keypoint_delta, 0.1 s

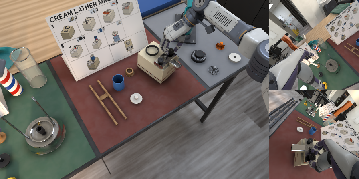R 161 658 629, 0 100 0, -97 0 -25, 26, tips 14 27 124, 24 68 125, 7 68 125, -10 40 66, -21 39 59. L -310 385 202, 0 100 0, 54 0 -84, 96, tips 15 12 123, 21 -106 124, 4 -106 125, -13 -107 122, -28 -104 102. Camera 794, 0 84 54, 100 0 0

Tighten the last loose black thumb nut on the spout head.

R500500500506500502497500499t500500500i500500500m500500500r500500500l500500500 L500500500500500500500500500
